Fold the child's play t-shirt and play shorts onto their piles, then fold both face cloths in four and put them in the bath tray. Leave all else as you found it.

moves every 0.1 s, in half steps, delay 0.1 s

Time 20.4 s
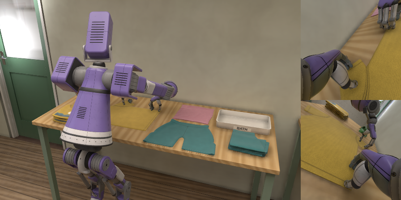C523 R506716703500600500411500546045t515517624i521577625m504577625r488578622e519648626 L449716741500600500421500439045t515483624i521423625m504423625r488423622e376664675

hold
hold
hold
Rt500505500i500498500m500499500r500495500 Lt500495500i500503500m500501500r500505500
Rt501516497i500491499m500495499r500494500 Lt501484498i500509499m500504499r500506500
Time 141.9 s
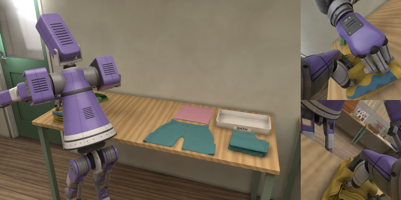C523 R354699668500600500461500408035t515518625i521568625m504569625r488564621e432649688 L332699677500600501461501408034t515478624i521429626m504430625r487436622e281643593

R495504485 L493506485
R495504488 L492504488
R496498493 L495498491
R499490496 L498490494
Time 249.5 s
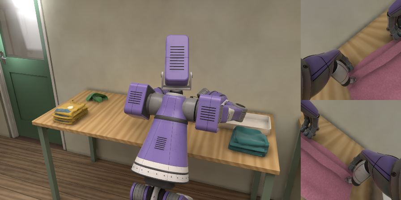C523 R590713672499600496535504594027t515526624i521568625m504568625r487569622e622667586 L546714693498600496456495410027t515474624i521433625m504432625r487433622e470679639

R518500545506500498500 L519500544t501503500e525488510
R521496543 L521496545
R517486535 L517486538
R514478528 L512478526
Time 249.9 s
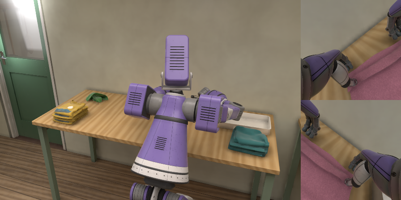C523 R594713681500600499535500594034t515522625i521571625m504571625r487572622e618667589 L550713703500600499456499410035t515479625i521429625m504429625r487428622e475677641

R505484515 L506484513t500499500
R501494504
hold
hold
L500500500
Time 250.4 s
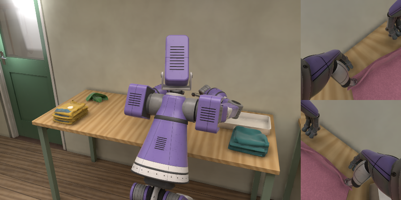C523 R595710684500600500535500594034t515522625i521571625m504571625r487572622e617665591 L551710705500600499456499410034t515478625i521429625m504429625r487428622e479675642

hold
R501498502 L501498502
R505484512500494500500 L502492509
R507470523500488500500 L503484516
R508468522500486500500e498474510 L504478520
R506472513500484500500 L504474520
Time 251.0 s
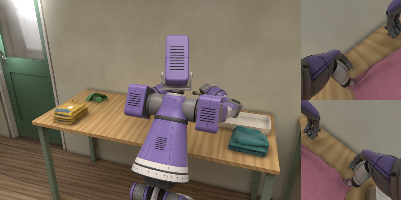C523 R596707687501600500531500595034t515522625i521571625m504571625r487572622e616662593 L552709707500600499456499410034t515478625i521429625m504429625r487428622e480674643

R505478503500482500500 L499474514
R505482496500480500500 L492474507
R503484492501478502500 L484474503500502500500
R502484487501476502500t500499500i500501500m500501500 L479472503502504499500
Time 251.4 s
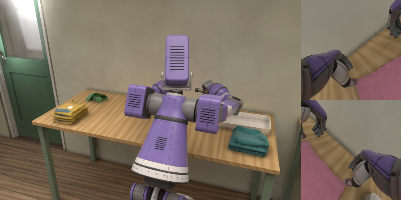C523 R597702688501600500518500598034t515522625i521571625m504571625r487572622e617659593 L551703710500600499456499410034t515478625i521429625m504429625r487428622e482670644

R504488480500474500500 L469472501500506500500
R503488479500472500500i500501500r500501500 L462472499500506500500
R503488476501472502500t500499500 L455472499500508500500
R504490470501472502500t500499500i500501500m500501500r500501500 L448474498500510500500
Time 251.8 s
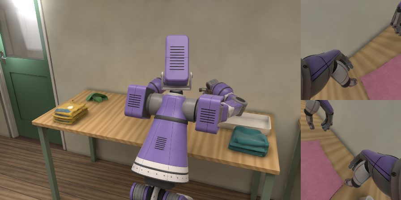C523 R598698684501600500498500600035t515522625i521572625m504572625r487572622e622659589 L545697710500600500452500412034t515478625i521429625m504429625r487428622e476668645

R505492469500470500500 L445474495500510500500
R504492470500468500500t500499500i500501500r500501500 L445476492498510501500
R504494470501468502500 L448480492498510501500e448486492
R504498470501468502500t500499500i500501500 L450482491500510500500e451488492
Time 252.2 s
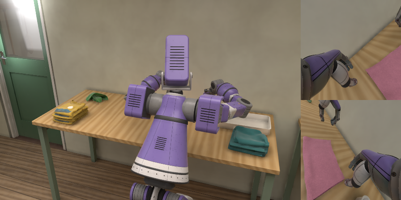C523 R599696678500600502475499597037t515521625i521573625m504573625r487573622e627659584 L533691709500600500446500416034t515478625i521429625m504429625r487428622e465667644

R503500473500468500500e514496485 L453484488500510500500
R503500476500470500500m500501500r500501500 L456486483497510500500
R502500475500468500500 L455486481499508498500
R501502473500468500500t500499500 L455488481500508500500
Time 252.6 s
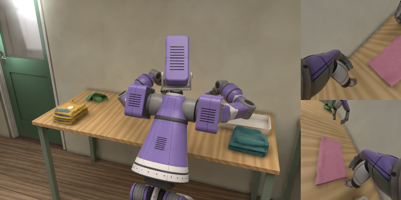C523 R599696672500600503452498588038t515520624i521574625m504573625r487574622e630659580 L522687706500600500439500421034t515478625i521429625m504429625r487428622e455665641

R499502474500470500500 L456492480498508501500
R499502474500472500500i500501500 L458492476498508501500
R499504474502472499500 L458492473500508500500
R499504474502472499500m500501500r500501500 L461492473500508500500
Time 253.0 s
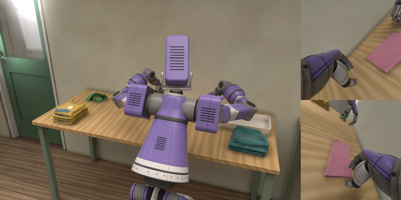C523 R599696666499600503433497574039t515520624i521574625m504574625r487575622e632660577 L513685701500600500435500424034t515478625i521429625m504429625r487428622e445664637

R498502476500474500500 L461492470498508501500
R497502479500476500500 L465492472497508500500
R497506479502478499500 L468494472499508498500
R499506480502480499500t500499500 L471498472500506500500
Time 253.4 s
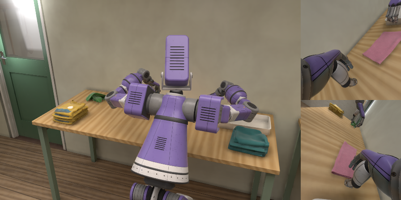C523 R599697661499600504419497559040t515519624i521575625m504575625r487576622e632661576 L504683695500600500430500429034t515478625i521429625m504429625r487428622e436662632

R498504483502480499500 L472498474500506500500
R498506483502482499500 L473498475499506498500
R497506484501484502500 L476500478497504500500
R498504486501486502500 L480500480498504501500
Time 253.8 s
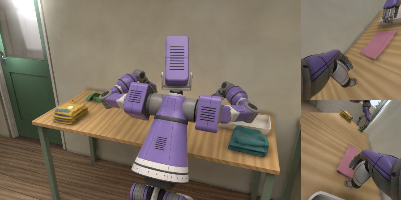C523 R598698657500600506411497546041t515519624i521575625m504575625r487576622e633663574 L498683689500600500427500432034t515478625i521429625m504429625r487428622e428660626

R499502493500492500500 L488500489
L496500495
hold
hold
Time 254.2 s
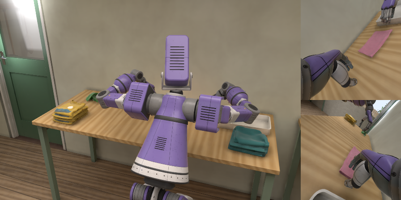C523 R598699655499600507408496540041t515519624i521575625m504575625r487576622e633663574 L495683686500600500425500433034t515478625i521429625m504429625r487428622e425658623

hold
B503505500
B509513500
B514521499
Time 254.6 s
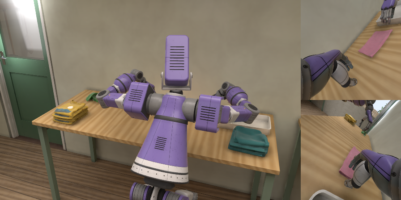C523 R598698656498600507408496540041t515519624i521575625m504575625r487576622e632663575 L495682687500600500425500433034t515478625i521429625m504429625r487428622e425658624

B517525499
B517525500
B514521500
R502500499 B509512500
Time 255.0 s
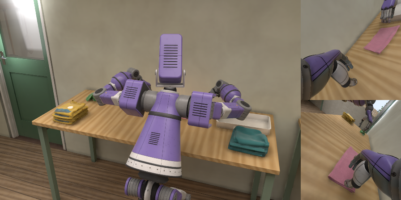C523 R590699667499600506409496540041t515519624i521575625m504575625r487576622e626663585 L488683698500600499425499433034t515478625i521429625m504429625r487428622e418658634

hold
hold
hold
hold
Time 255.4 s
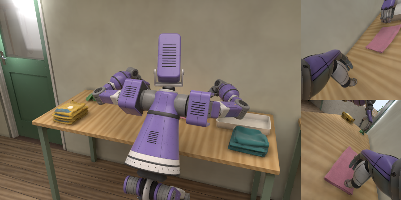C523 R590699669499600506409496540041t515519624i521575625m504575625r487576622e624663588 L487683700500600499425499433034t515478625i521429625m504429625r487428622e416658638

hold
hold
hold
R500508503500502500500
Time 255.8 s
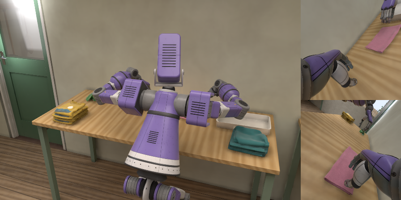C523 R590699669499600506409496540041t515519624i521575625m504575625r487576622e624663588 L487683700500600499425499433034t515478625i521429625m504429625r487428622e416658638

R500516506498502501500
R501522507497504503500
R504526507m500499500r500499500
R502530509497504500500
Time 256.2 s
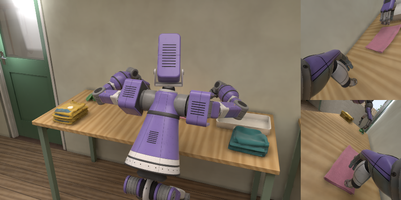C523 R590702670498600505410496542041t515519624i521575625m504575625r487576622e623664588 L487683700500600499425499433034t515478625i521429625m504429625r487428622e416658638

R501532507497504500500
R501534504
R503532503500502500500
R501530502
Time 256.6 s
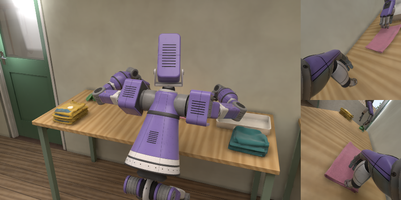C523 R590710671498600503410496544041t515519624i521575625m504574625r487575622e622667589 L487683700500600499425499433034t515478625i521429625m504429625r487428622e416658638

R500528500
R500524500
R500518503
R501510502
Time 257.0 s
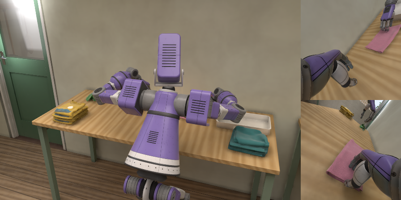C523 R590715671498600504411496545040t515519624i521575625m504574625r487575622e621670589 L487683700500600499425499433034t515478625i521429625m504429625r487428622e416658638

R500506500m500501500
Rt500501500
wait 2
R498506501t500502500i500498500m500499501r500498500
R496506501t501505499r500494500
R494506502t501513498i500494499m500497500
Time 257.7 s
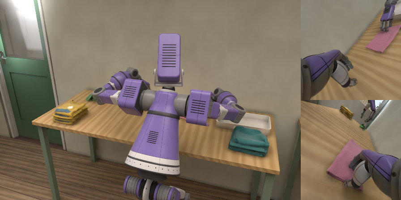C523 R590715671498600504411496545039t515519624i521574625m504573625r487574622e620670589 L487683700500600499425499433034t515478625i521429625m504429625r487428622e416658638

R494506502t502520496i500490498m500496499r500495500
R496506501t501518496i500490498m500495499r500497500
R496506501t501513496i499491498m500496499r500497500
R496504501t500508498i499492499m500496500r500496500
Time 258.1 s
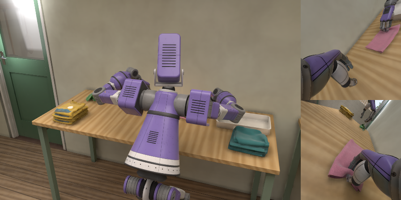C523 R589716672497600504411496545015t516537621i521566624m504568624r487568622e620671590 L487683700500600499425499433034t515478625i521429625m504429625r487428622e416658638

R496504501m500496500r500496500
R496504501t500506499i500493499m500496500r500496500
R496504501t501508497i500493498m500496499r500496500
R494504502t501509497i500492498m500496499
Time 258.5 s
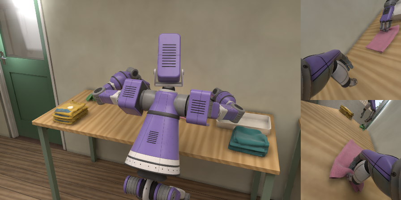C523 R588716673497600504411496545009t516539621i520562624m504564624r487563622e619671590 L487683700500600499425499433034t515478625i521429625m504429625r487428622e416658638

R494504502r500498500
R494504502
R494504502t501511497i500493498m500497500r500498500
hold
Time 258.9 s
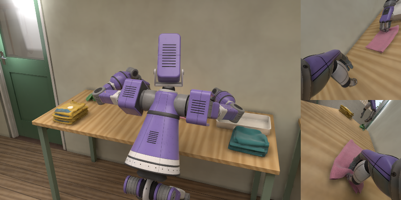C523 R587716673498600504411496545007t516539622i521560624m504561623r487560622e619671591 L487683700500600499425499433034t515478625i521429625m504429625r487428622e416658638

Rt501511496i500492498
Rt501512496m501497500r500498500
Ri500491498
Rm500496499
Rt500513495i499491497m500496499r500498500
Rt500514495i499490497m500496499
Rm500496499
hold
